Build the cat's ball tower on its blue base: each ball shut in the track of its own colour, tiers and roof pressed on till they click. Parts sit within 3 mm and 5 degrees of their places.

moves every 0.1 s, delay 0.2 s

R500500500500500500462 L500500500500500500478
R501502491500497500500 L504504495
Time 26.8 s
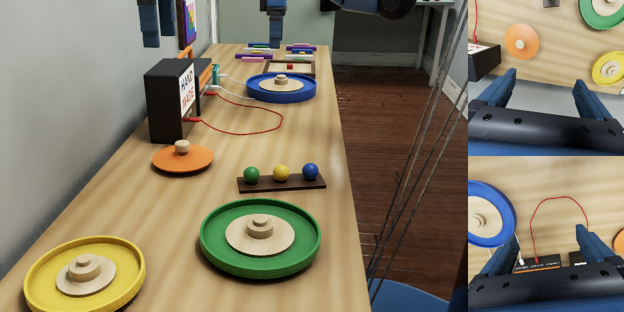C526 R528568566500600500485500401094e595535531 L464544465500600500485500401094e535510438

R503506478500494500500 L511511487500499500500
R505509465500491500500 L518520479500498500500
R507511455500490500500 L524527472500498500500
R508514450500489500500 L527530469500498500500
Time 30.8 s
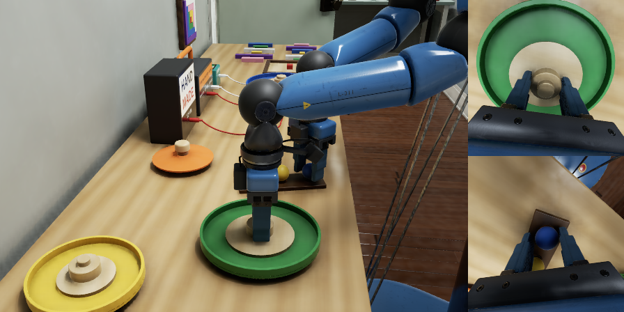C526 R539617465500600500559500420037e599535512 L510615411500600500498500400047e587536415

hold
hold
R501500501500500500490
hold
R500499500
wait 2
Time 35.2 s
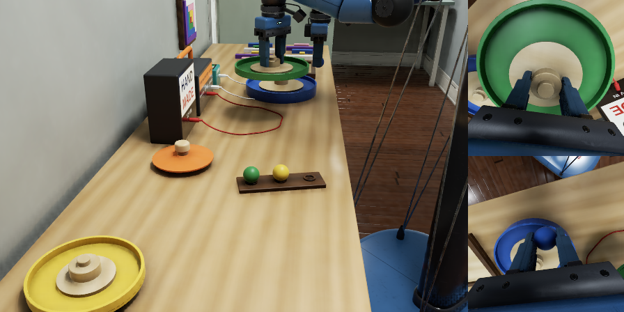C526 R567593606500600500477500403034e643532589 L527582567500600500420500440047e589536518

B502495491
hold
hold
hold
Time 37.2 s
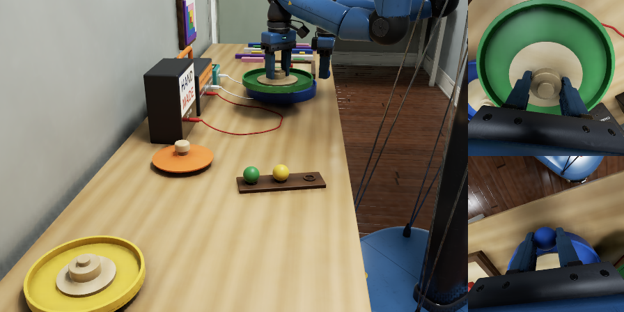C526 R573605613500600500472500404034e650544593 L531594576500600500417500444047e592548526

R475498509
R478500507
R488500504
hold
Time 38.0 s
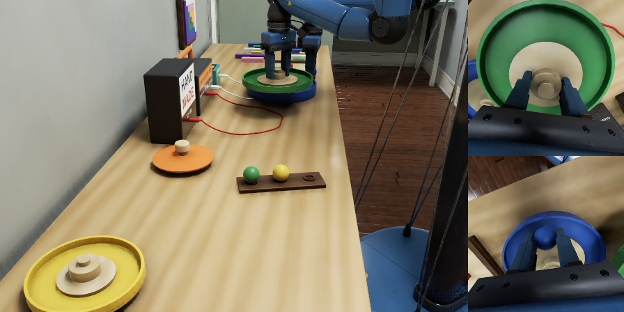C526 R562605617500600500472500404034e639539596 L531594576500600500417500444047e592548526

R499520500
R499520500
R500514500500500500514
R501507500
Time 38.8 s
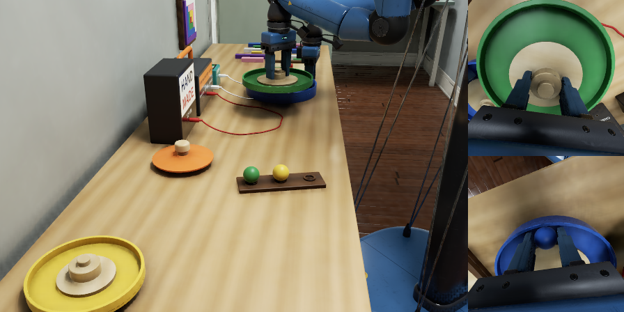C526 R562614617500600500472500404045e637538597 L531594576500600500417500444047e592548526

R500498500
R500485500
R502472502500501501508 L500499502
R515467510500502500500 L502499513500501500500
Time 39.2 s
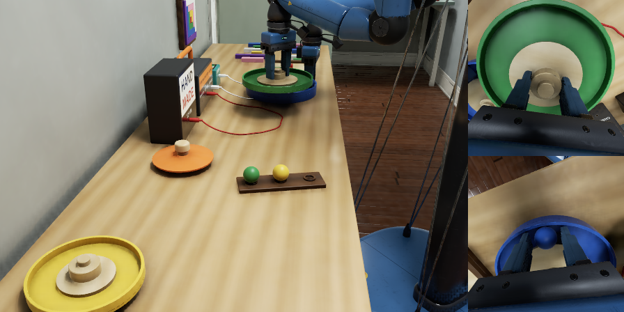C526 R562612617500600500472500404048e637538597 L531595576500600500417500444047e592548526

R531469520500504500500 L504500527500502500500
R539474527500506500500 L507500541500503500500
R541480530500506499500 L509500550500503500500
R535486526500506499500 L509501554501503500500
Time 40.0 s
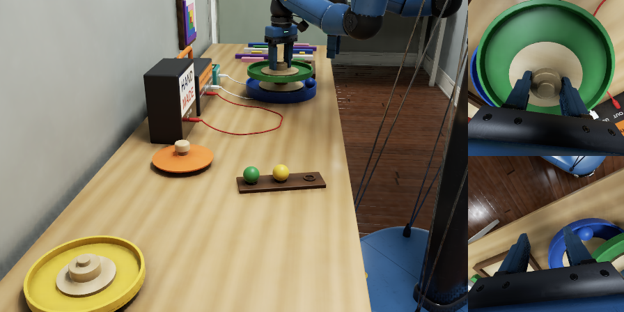C526 R584593633500600500459500409056e655545597 L536596608500600499414499449047e580548540

L505504529500502499500
L503502515
R500499499 L501500504501500500500
hold
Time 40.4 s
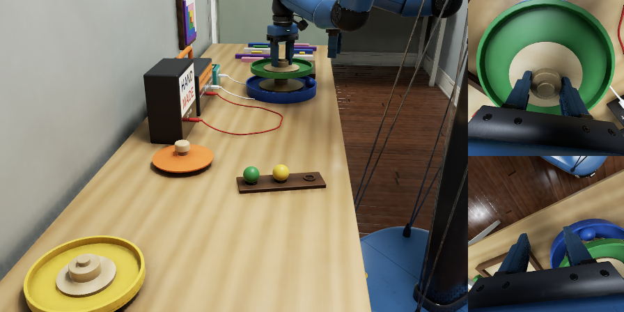C526 R584593633500600500459501409056e655545597 L539598624501600499412500452047e575545553

hold
hold
hold
L500501499
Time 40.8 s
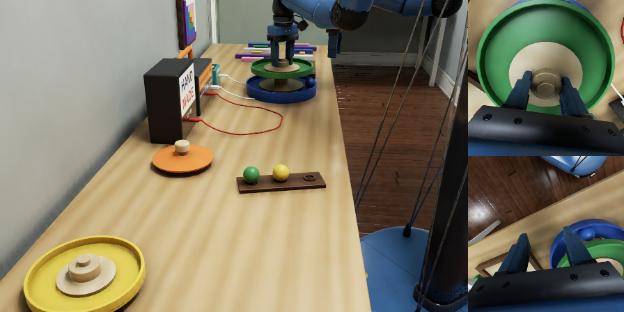C526 R584593633500600501459501409056e655545597 L539599624500600500412500452047e575545553

L500503498
L500503498
L500501499
L500501499
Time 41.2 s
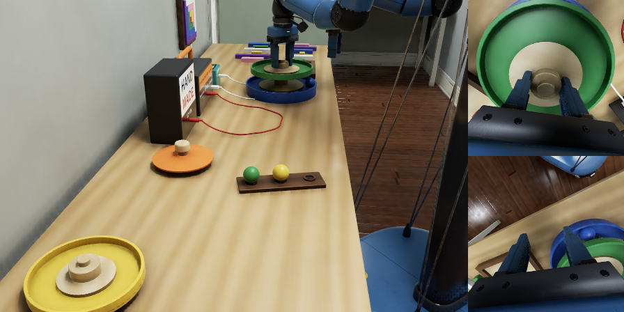C526 R584593633500600500459501409056e655545597 L539600624500600500412500452047e575545553

L500501499
L501502500
L501502500
hold
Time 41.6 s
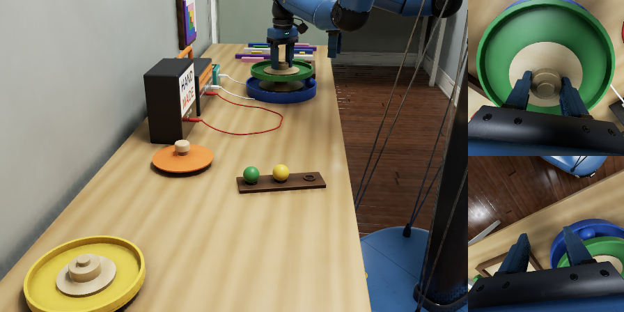C526 R584593633500600501459501409056e655545597 L539601623500600500412500452047e575545552

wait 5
L501498499
hold
hold
L501499500499500500517
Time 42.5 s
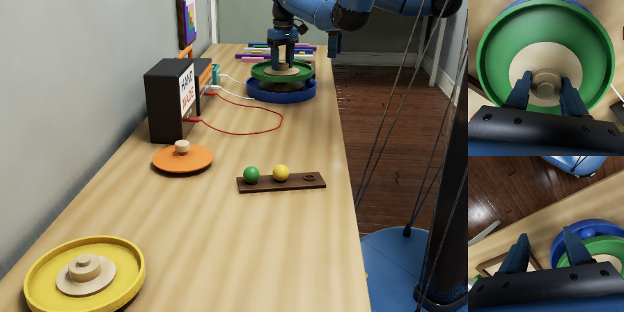C526 R584593633500600501459501409056e655545597 L539601623500600500412500452047e575545552

hold
hold
hold
L500501499
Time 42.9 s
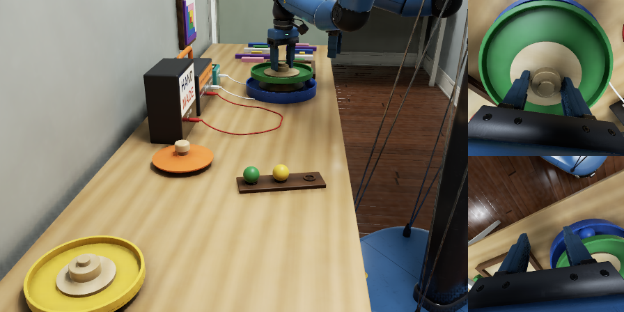C526 R584593633500600501459501409056e655545597 L539601623500600500412500452059e575545552

L499506499
L499510500
L500510500
L500510500
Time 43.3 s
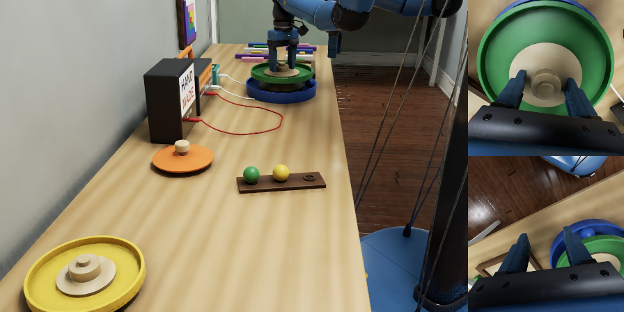C526 R584593633500600501459501409056e655545597 L539603623500600500412500452064e575545552

hold
L500509500
L500502500
L500493500500500500508
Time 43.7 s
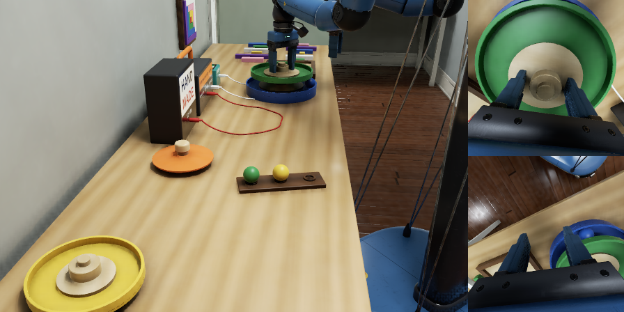C526 R585593632500600501459501409056e655545597 L539603623500600500412500452064e575545553

L500479500
L501468499501498501500
L501471499503496502500
L500481500504496502500
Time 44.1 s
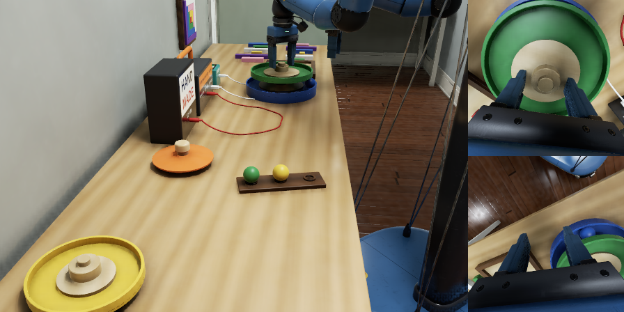C526 R584593633500600500459501409056e655545597 L538597624500600501412500452064e575545552

L499491500
L499498500501499500500
hold
hold
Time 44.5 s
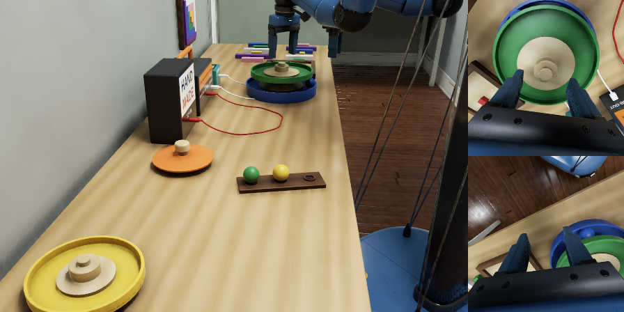C526 R584593633500600501459501409056e655545597 L538590623497600505415500448072e576546551

hold
B499503503
B497507507
B495512513
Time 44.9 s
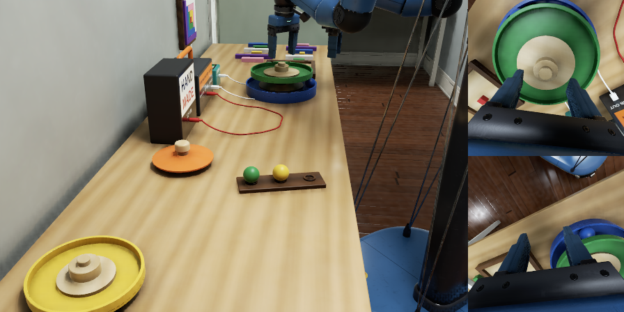C526 R584593633500600501459501409056e655545597 L538590623497600505415500447072e576546551

L498500498500500500500 B494517518
B492523523
B490527528
B488531533
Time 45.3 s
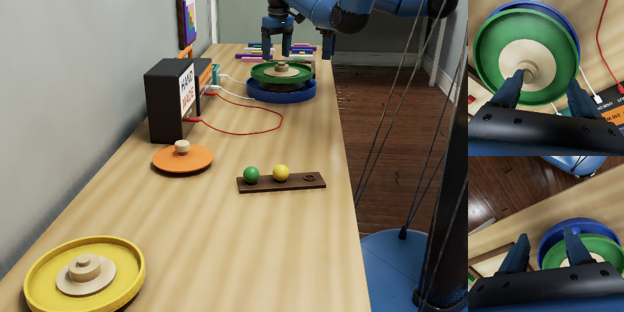C526 R576593625500600500463500407056e650545594 L531590614497600505417500444072e572546544

L500499499 B487534537
B485537540
B484540544
B482544547
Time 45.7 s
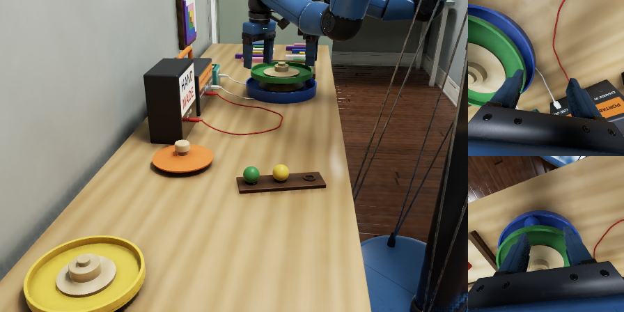C526 R558593605500600500474500404056e636545583 L514590589496600504424500435072e564546526

B482545548
B481547550
B481548552
B480548553
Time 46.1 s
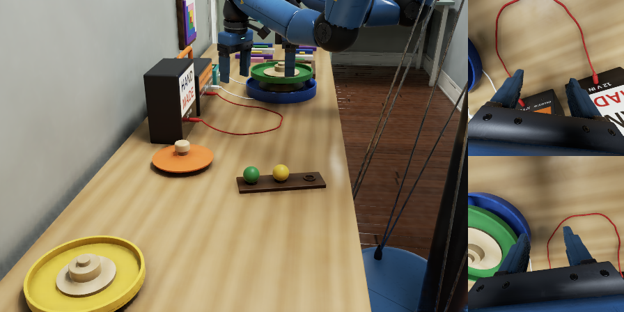C526 R538593575500600501488501401056e618545565 L496590553496600504434500425072e555546498

B480548552
B480548552
B481547550
B482545549
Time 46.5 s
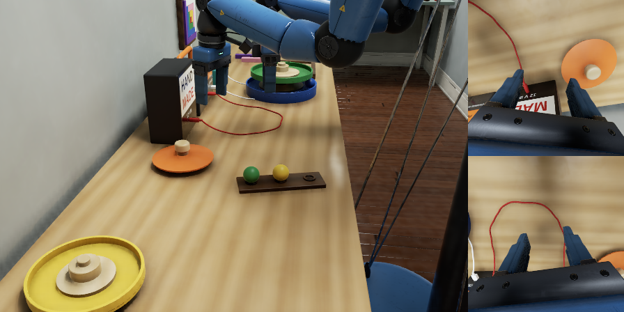C526 R520593538500600501504501400056e601545541 L483590510495600503447500415072e550546465

B483543547
B484541544
B485538540
B487535537
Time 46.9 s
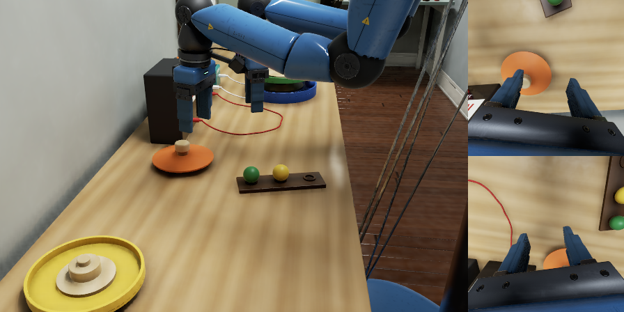C526 R509593502500600501519501402056e589545517 L477590469495600503460500408072e550546434

B488531534
B490527529
B492522524
B494517519
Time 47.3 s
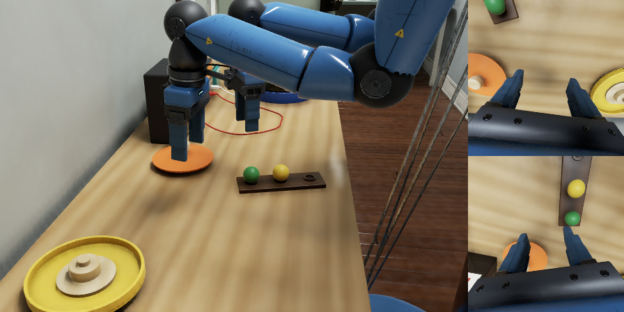C526 R505593475500600501530501404056e582545497 L477590438495600502471500404072e553546411

B495512513
B497508508
hold
hold
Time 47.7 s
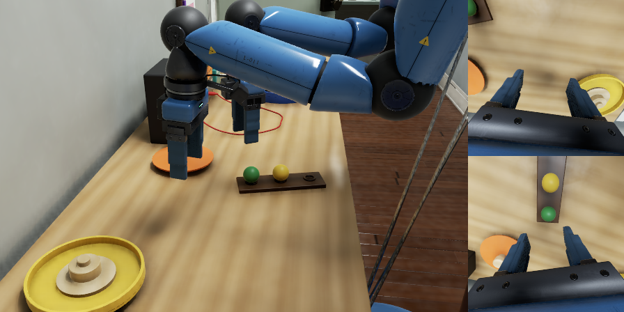C526 R504593462500600501534501406056e580545487 L478590423495600502476500403072e555546399

R500502501
R502510501
R505521500
R506533499500499500500
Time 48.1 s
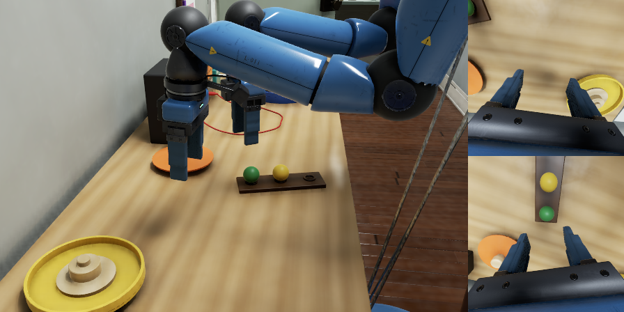C526 R504594462500600501535501406056e579545486 L478590423495600501476500403072e556546397

R506539500
R504537501
R501530501
R500522501
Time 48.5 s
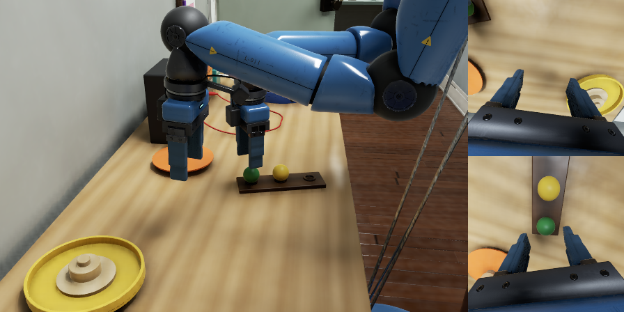C526 R506609462500600501536501407056e582545487 L478590423495600502476500403072e555546397

R499514500
R500506499
hold
R501500500
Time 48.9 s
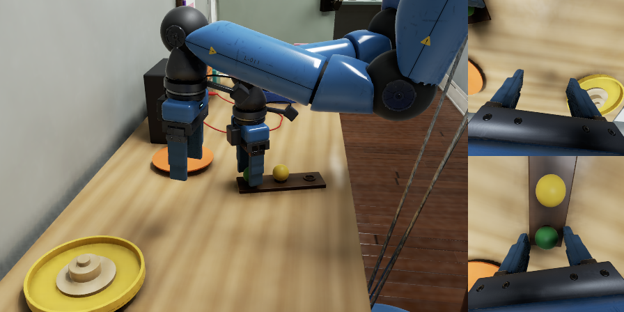C526 R506617462500600501536500407056e581545487 L478590423495600501476500403072e555546398

R500500501500500500471
hold
hold
hold
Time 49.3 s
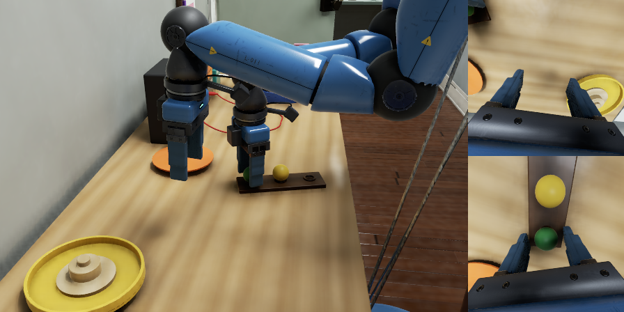C526 R506618462500600501536501407056e581545487 L478590423495600502476500403072e555546397

hold
hold
hold
hold
